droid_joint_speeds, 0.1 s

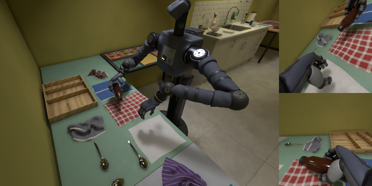R joints 18 36 -34 127 18 -65 79, 508 -92 119, 23 60 -76, 96 -26 8, 47, tips 14 10 124, 21 73 125, 4 73 126, -13 70 122, -27 87 110. L joints 59 71 -72 129 52 -57 40, 452 221 113, 0 -1 -100, -91 42 0, 36, tips 15 -22 124, 21 -72 126, 4 -72 125, -12 -72 122, -28 -75 109. Torso joints 689. Base. Camera 820 684 732, -44 -66 -61, -84 54 2

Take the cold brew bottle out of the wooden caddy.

[-0.10, -0.07, -0.31, 0.00, -0.15, 0.23, -0.08, 0.66, 0.000, 0.000, 0.000, 0.000, 0.000, 0.000, 0.000, 0.000, 0.000, 0.000, 0.000, 0.000, 0.000, 0.000, 0.000, -0.02, 0.00, -0.01, 0.00, -0.03, 0.01, 0.01, 0.63, 0.000, 0.000, 0.000, 0.000, 0.000, 0.000, 0.000, 0.000, 0.000, 0.000, 0.000, 0.000, 0.000, 0.000, 0.000, 0.008, 0.000, 0.000, 0.00]
